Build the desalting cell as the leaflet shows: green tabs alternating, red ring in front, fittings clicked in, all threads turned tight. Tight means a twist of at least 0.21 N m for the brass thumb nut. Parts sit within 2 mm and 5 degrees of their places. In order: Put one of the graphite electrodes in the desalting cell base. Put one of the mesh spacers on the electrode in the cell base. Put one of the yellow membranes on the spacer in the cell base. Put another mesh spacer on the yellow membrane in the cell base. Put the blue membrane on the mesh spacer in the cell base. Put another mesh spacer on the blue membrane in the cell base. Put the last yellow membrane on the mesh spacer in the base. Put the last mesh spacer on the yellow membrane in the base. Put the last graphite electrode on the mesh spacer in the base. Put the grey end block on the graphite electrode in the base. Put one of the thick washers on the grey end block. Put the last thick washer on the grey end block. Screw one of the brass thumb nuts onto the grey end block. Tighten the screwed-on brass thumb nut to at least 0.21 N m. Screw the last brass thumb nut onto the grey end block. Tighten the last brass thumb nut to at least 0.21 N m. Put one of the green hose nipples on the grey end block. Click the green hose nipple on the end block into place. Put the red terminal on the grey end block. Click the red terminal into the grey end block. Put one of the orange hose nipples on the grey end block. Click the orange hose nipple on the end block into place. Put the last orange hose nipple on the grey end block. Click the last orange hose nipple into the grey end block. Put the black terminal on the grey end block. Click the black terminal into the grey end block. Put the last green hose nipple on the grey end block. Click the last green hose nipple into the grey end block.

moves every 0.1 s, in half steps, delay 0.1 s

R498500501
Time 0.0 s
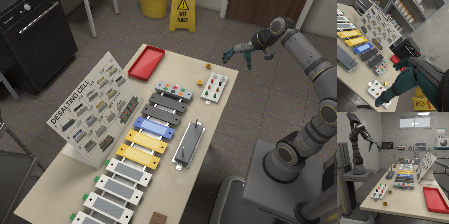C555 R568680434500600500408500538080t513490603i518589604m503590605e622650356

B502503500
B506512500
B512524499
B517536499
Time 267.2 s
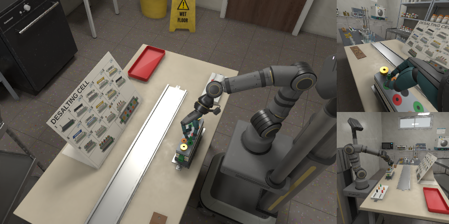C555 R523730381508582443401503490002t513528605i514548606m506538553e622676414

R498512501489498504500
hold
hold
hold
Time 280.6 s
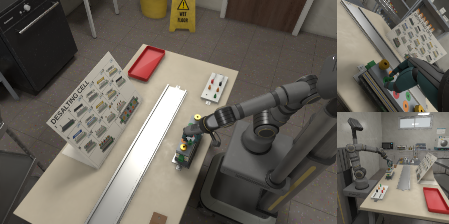C555 R524734379500600500403500523008t513525605i513554605m506537555e624677399

R500480500m499499505
R500466500m499499505
R501454502
R499452503m500500502
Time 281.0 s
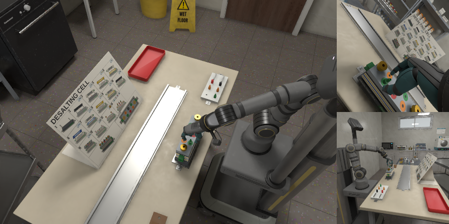C555 R524730379500600500403500523020t513516605i513562606m505537561e625677399

R499464503
hold
hold
hold
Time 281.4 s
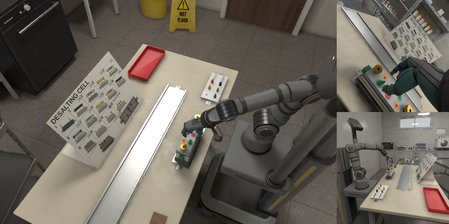C555 R524725379500600500403500523020t513516605i513562606m505537562e625677399

hold
Rt500499500i500502500m500500501
Rt500494501i501509501m500500510
R499500503t500484501i503517501m499509528
Rt500478499i504520499m499533539
Rt500479498i505518498m500551532
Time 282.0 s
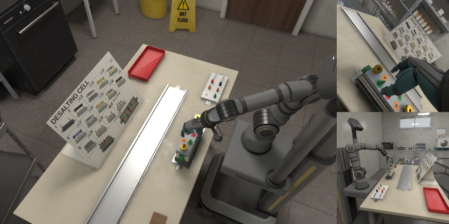C555 R524725379500600500403500523037t512506606i515575607m504539581e625677399

Ri504511498m501540516
Rm501524502
Ri501502499m501510499
hold
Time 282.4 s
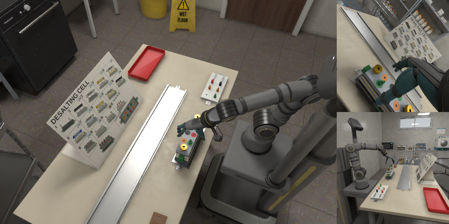C555 R524725379500600500403500523080t512490603i519588605m505585605e625677399

hold
Re498498508
Re494496517
Re490496527
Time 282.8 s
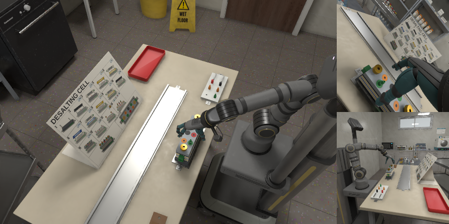C555 R524725379500600500403500523080t512489603i519586605m505589605e625677400

Re489496529
R500496504t500508501i501499500m500496500e491496528
R507480524t500513501i501493500m500491500e507500524
R514464547500502500500t500516501i501491500m500487500
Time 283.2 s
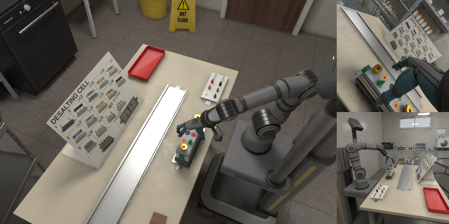C555 R524724380500600500403500523079t513493604i520584606m505587605e623676404

R527466582500504500500t500514500i500493499m500487500
R535478607t500513500i500492499m500488500
R542490624500504500500t500507500i500490499m500488500
R544496630500506500500t500507500i500489500m500489500
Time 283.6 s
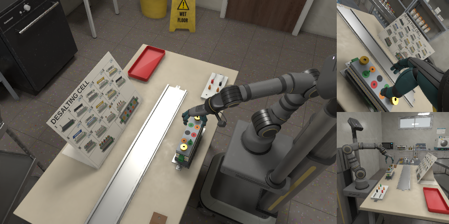C555 R529719394500600500403500525049t513510604i520573605m505572605e630678407

R544498630t500506500i500499500m500499500e551526528
R544500630502506499500t501521496i499494499m500494498e542528545
R544500630501506497500t500502500i500496500m500498500e539532563
R543500633502506499500t501509498i500492499m500492499e535536572
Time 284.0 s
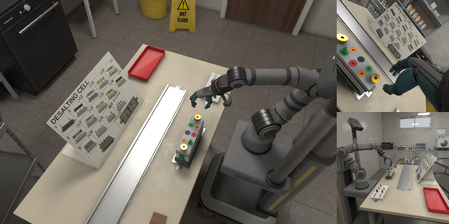C555 R535719413499600500404499527034t513519604i520567605m505566605e639683412

R543502633500506500500t500491501i500499500m500500501e532538570
R543502633500506500500t500494501e528538556
R542502631502506499500i500502501e522532538
R542500631502506499500e515522521
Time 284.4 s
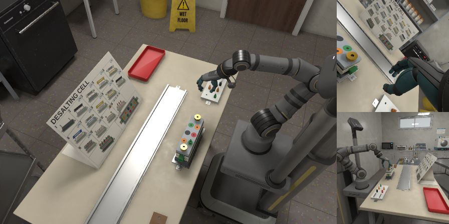C555 R544719438499600499405500530031t513518604i520562605m505562605e645689424

R542500631502506499500e508512509
R542500631502506499500t500499500e503508510
R543510628502506499500e502508515
R540526620502506499500e500510521
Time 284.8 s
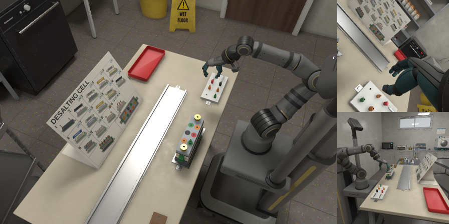C555 R551719461499600499406500533033t513517604i520563606m505563605e648693427

R535550607502508499500e505512520
R528572588502508499500e506516518
R519592563e509514511
R512602540502506499500e510514506
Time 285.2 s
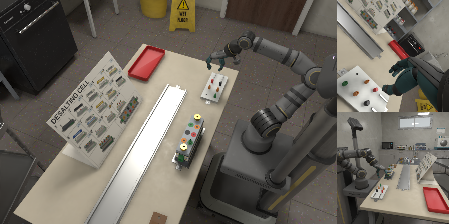C555 R557727477500600499407500537034t513516604i520563606m505563605e648695431

R504594519
R501578506
R500550500
R500524500
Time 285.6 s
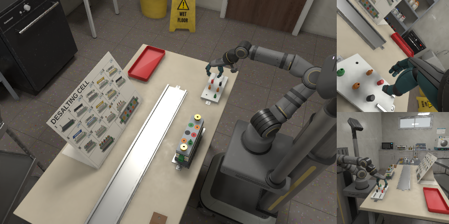C555 R559744482500600500408500539034t513516604i520563606m505563605e649697432

hold
hold
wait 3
R496518500t500505500i500494500m500495500
R494534501500502500500t500511500i500488500m500489500
